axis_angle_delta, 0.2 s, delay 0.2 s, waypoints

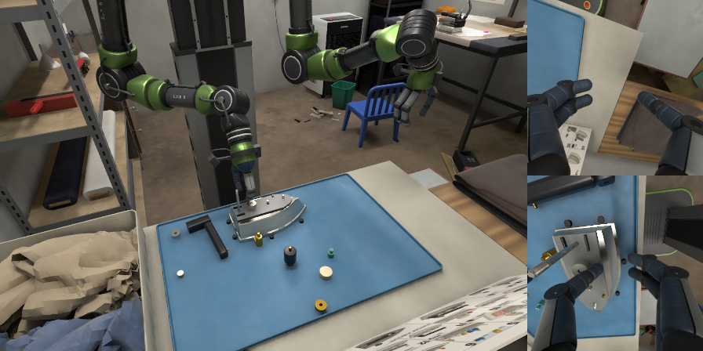R 330 -47 883, -1 0 -100, -100 1 1, 34, tips 0 -26 146, 12 26 146, -12 26 146. L 380 421 1019, 0 0 -100, -20 98 0, 60, tips 0 39 137, 12 -38 138, -12 -38 138. Base. Camera 975 -220 1419, -76 27 -59, 36 93 -4

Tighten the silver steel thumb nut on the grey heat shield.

right position: 0.5 1.1 -0.1; rotation: 0.63 -0.61 0.48 0.7; gripper: 3.7; thumb: 0.0 -0.3 0.0; middle: 0.0 0.0 -0.1
left position: 0.0 0.0 0.0; rotation: -0.73 0.28 0.62 0.2; gripper: 6.0; thumb: 0.0 0.0 0.0; index: 0.0 0.1 0.0; middle: 0.0 0.1 0.0
base: 0.0 0.0 0.0
